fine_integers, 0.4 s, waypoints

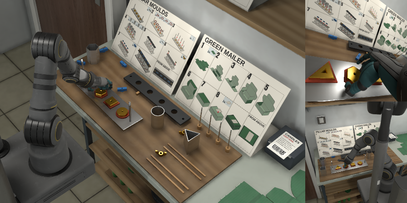R 432 223 42, 17 29 -94, 86 -51 0, 41, tips 13 4 99, 13 78 101, 5 36 62. Base. Camera -308 -939 1349, 47 53 -71, 75 -66 1
43165,22337,4234,-25516,-14542,-4369,4090,1278,383,9914,1258,7842,10138,538,3624,6224,0,0,0

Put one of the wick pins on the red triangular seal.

43220,22392,5633,-25505,-14540,-4358,4238,1289,170,9911,1219,7698,9958,540,3629,6167,-6,1,1
